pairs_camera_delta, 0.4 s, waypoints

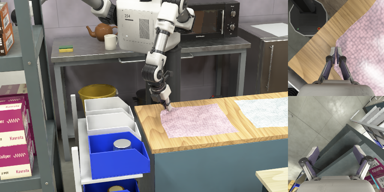R -545 -153 1792, 2 92 38, 82 20 -53, 96. L 104 49 1683, 32 65 69, 79 21 -57, 3. Camera 1526, -2 -92 -38

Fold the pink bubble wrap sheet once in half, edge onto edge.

R: position x=+1 y=+0 z=-1 rotation rx=-0.1 ry=+0.0 rz=+0.1 | L: position x=+26 y=-36 z=-41 rotation rx=+3.0 ry=+3.8 rz=+5.4 grip=+3
